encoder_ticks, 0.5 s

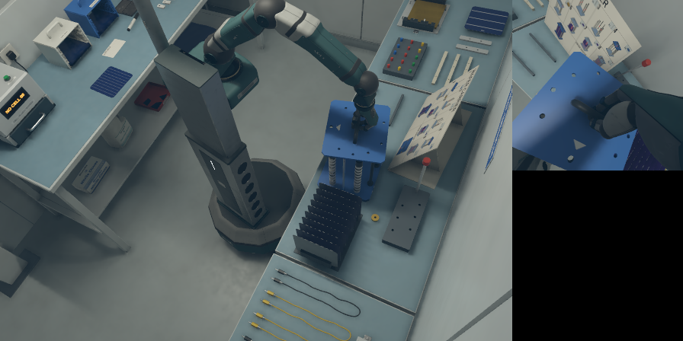R joints 80 41 86 53 -8, 164 -514 314, -19 57 -80, 25 -76 -60, 0, tips 16 47 121, 24 56 125, 6 51 123. Torso joints 814. Base. Camera -630 -1005 1564, 30 44 -85, 65 -75 -16
2955,2513,3022,2654,1956,0,16,47,121,24,56,125,6,51,123,814,0,0,2048

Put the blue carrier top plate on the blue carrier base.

2953,2512,3037,2640,1963,0,17,60,115,23,49,123,6,42,119,815,0,0,2048
